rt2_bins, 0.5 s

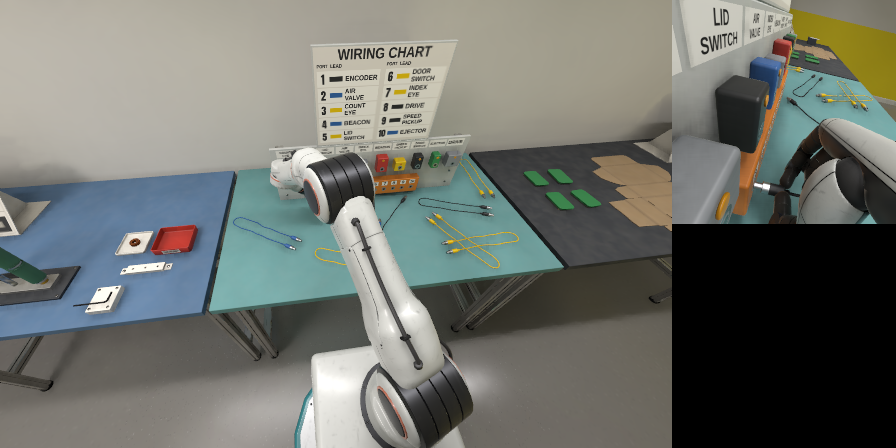R 759 70 885, 37 -7 -93, -17 -99 0, 0, tips 24 51 154, 26 79 157, 10 64 89, -15 61 79, -31 59 72. Base. Head -8 49. Camera 20 147 1594, 65 -9 -75, -14 -99 0

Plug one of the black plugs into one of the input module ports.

0 126 128 129 128 128 128 254 128 128 128 128 128 128 128 128 128 128 128 128 128 128 128 128 128 128 128 128
